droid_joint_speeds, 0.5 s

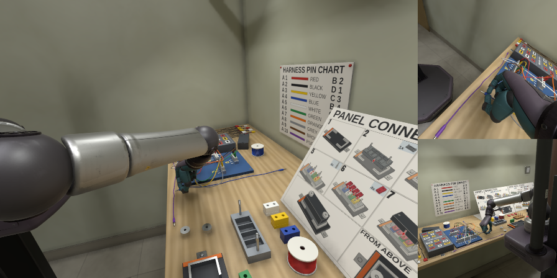R joints 49 87 75 94 -49 71 -67, 447 65 26, -22 -8 -97, -25 97 -2, 0, tips 18 41 105, 19 57 106, 6 45 63, -10 43 56, -22 42 51. Torso joints 665. Base. Camera 482 -495 405, 13 93 -35, 98 -18 -12

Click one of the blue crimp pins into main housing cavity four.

[0.28, -0.50, 0.14, 0.11, 0.06, 0.07, 0.42, 1.00, 0.000, 0.000, 0.000, 0.000, 0.000, 0.000, 0.000, 0.000, 0.000, 0.000, 0.000, 0.000, 0.000, 0.000, 0.000, -0.005, 0.000, 0.000, 0.000]
